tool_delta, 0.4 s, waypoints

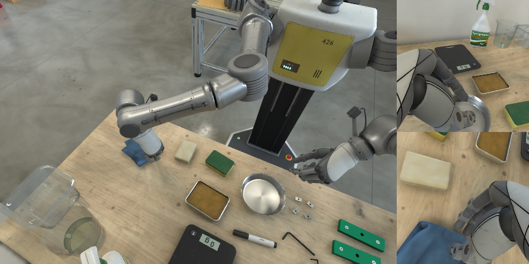R -171 685 436, -31 89 33, 62 45 -64, 20, tips 16 32 134, 25 69 135, 6 69 135, -11 69 131. L 287 569 305, -53 76 36, 56 0 83, 8, tips 16 -33 134, 17 -68 136, 7 -47 80, -11 -43 71. Camera 759, 1 80 60, 100 -1 0

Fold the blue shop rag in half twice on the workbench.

R499497482492500500501t500500500i500501500m500500500r500500500 L500500500500500500501t500500500i500500500m500500500r500500500
